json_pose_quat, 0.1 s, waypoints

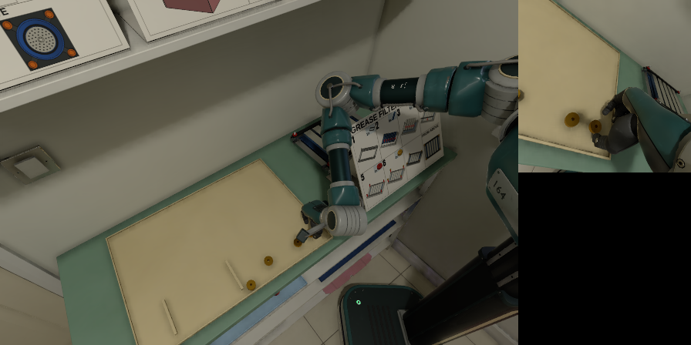R 393 -142 895, 0 0 -100, 43 -90 0, 24, tips 15 20 125, 15 74 125, 6 44 74, -10 40 66, -21 39 60. Base. Camera 479 275 1649, 8 -65 -76, -100 -5 -7
{"arm": {"position": [0.393, -0.142, 0.895], "rotation": [0.000, 0.976, 0.219, 0.002], "gripper": 0.024, "thumb": [0.015, 0.020, 0.125], "index": [0.015, 0.074, 0.125], "middle": [0.006, 0.044, 0.074], "ring": [-0.010, 0.040, 0.066], "little": [-0.021, 0.039, 0.060]}, "base": [0.000, 0.000, 0.000]}

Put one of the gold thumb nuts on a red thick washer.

{"arm": {"position": [0.393, -0.141, 0.882], "rotation": [0.000, 0.984, 0.181, 0.001], "thumb": [0.015, 0.021, 0.124], "middle": [0.006, 0.044, 0.073]}}
